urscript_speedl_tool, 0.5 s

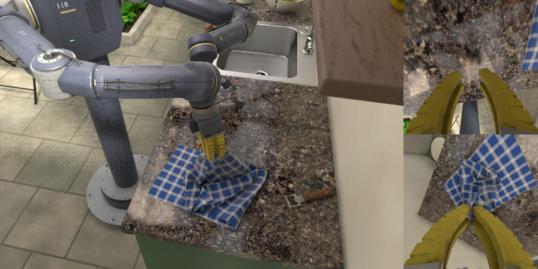R 33 671 550, 17 98 -11, -31 16 94, 1. L 1 769 865, 0 100 0, -38 0 -93, 35. Camera 837, 0 73 68, 100 0 0

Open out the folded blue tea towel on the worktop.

speedl(in_tool([-0.006, -0.081, 0.008, 0.11, -0.07, -0.32]), a=5) # right
rq_move(254) # right
speedl(in_tool([0.001, 0.201, 0.029, 0.00, 0.00, 0.00]), a=5) # left
rq_move(176) # left
